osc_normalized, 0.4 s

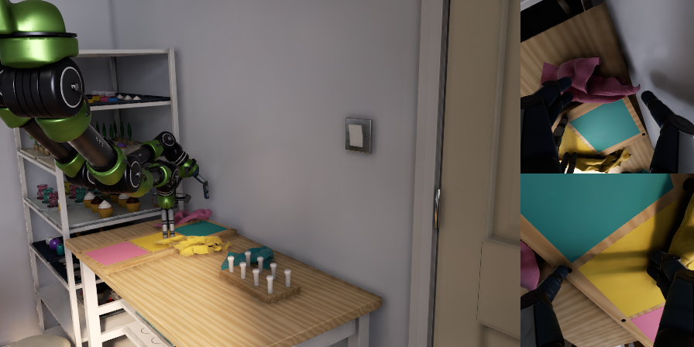R 568 273 811, 0 0 -100, -43 -90 0, 115, tips 0 -66 145, 12 67 145, -12 64 145. L 727 384 882, 13 4 -99, 87 -48 9, 99, tips 0 59 146, 12 -57 147, -12 -57 146. Base. Camera -204 -1303 1383, 59 78 -21, 80 -60 -3

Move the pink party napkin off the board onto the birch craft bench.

[0.000, 0.000, 0.000, 0.000, 0.000, 0.000, -0.58, 0.000, 0.000, 0.000, 0.000, 0.000, 0.000, 0.000, 0.000, 0.000, -0.045, -0.050, -0.019, 0.020, 0.036, -0.287, -0.39, 0.000, -0.003, 0.000, 0.000, 0.002, 0.000, 0.000, 0.005, 0.006, 0.000, 0.000, 0.000]
